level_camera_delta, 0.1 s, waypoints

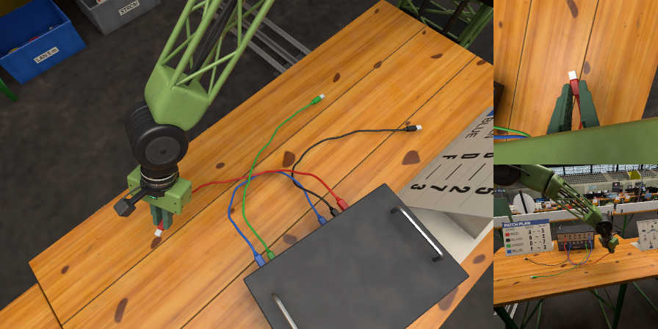R -207 643 159, -17 90 -40, -92 -1 38, 13. Base. Camera 726, -4 91 42, 100 4 0

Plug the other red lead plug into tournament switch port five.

R571481529501470499494 B500500500
